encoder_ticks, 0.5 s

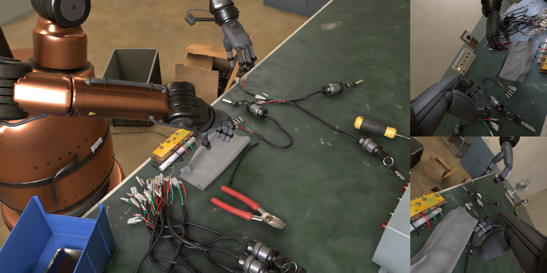R joints -2 73 37 75 -32 35 -49, 502 168 86, 0 2 -100, 3 100 2, 28, tips 12 19 104, 17 60 105, 3 60 105, -11 60 102. L joints 85 29 55 118 -7 12 -61, 421 381 139, 8 -3 -100, -94 34 -8, 28, tips 13 -19 105, 17 -60 105, 3 -59 106, -11 -60 102. Torso joints 77. Camera 933 -371 755, -47 55 -69, 79 61 -5
2026,2875,2468,2902,1684,2443,1490,28,12,19,104,17,60,105,3,60,105,-11,60,102,3010,2378,2669,3385,1972,2180,1350,28,13,-19,105,17,-60,105,3,-59,106,-11,-60,102,77

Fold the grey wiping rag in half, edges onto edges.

1938,2761,2285,3071,1696,2202,1758,28,12,19,104,17,60,105,3,59,105,-10,60,102,2878,2369,2553,3429,1970,2087,1405,28,13,-19,105,17,-59,105,3,-59,106,-10,-60,102,77
